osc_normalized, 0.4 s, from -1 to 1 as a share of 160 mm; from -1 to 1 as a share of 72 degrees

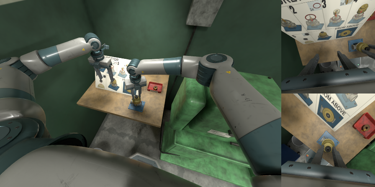R 526 189 970, 0 0 -100, 57 -82 0, 35. L 549 421 1056, 0 0 -100, 2 -100 0, 80. Base. Head 18 52. Camera 128 27 1559, 58 19 -79, 31 -95 0

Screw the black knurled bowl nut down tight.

[0.003, -0.002, -0.001, 0.000, 0.002, 0.215, 0.73, 0.000, 0.000, 0.000, 0.000, 0.000, 0.000, -0.25, 0.000, 0.000, 0.000, 0.000, 0.000]
